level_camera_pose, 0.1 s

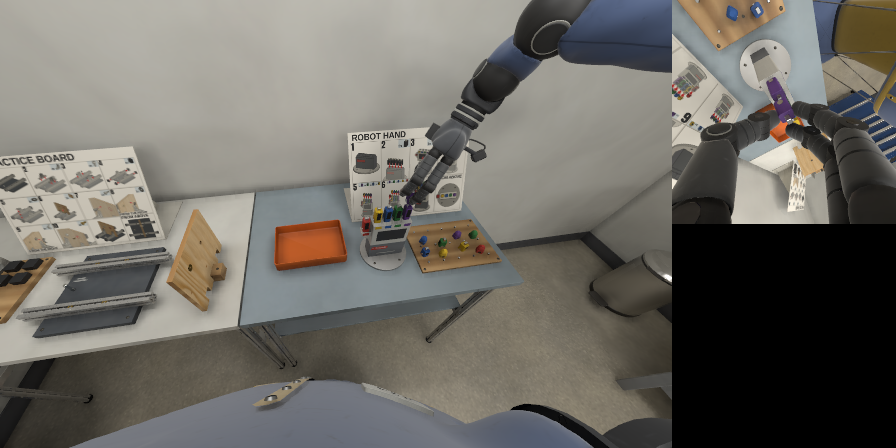R 186 370 432, -43 89 -18, -28 -32 -90, 9, tips 0 -16 176, 15 19 178, -15 13 175. Base. Camera 613, 0 75 66, 100 0 0
R546593358457589482472468410009t500500500i500500500m500500500 B500500500

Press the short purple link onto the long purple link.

R546593358457589485469470410000t500508497i500489496
